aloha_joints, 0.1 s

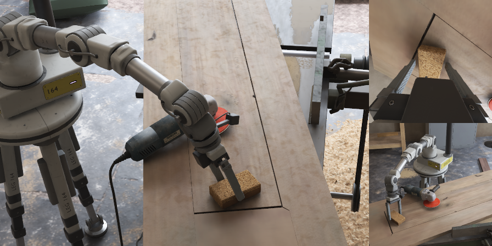R joints -18 72 -7 30 18 61 103, 744 248 58, 24 24 -94, -97 8 -23, 80. Torso joints 230. Camera 1625 -356 1092, -69 39 -61, 53 84 -7
[-0.307, 1.256, -0.114, 0.527, 0.308, 1.069, 1.801, 1.00, 0.230]

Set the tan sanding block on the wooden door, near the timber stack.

[-0.307, 1.204, -0.114, 0.584, 0.308, 1.066, 1.793, 1.00, 0.230]
